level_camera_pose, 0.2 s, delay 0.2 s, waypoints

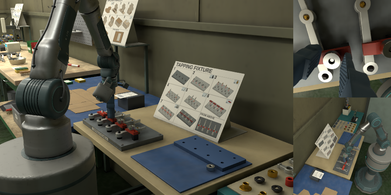R -170 492 1416, -1 100 0, 7 0 -100, 35. Base. Camera 560, -1 28 96, 100 3 0
R457623604499600500507500400035 B500500500

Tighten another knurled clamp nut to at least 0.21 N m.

R460623606500600500580500441000
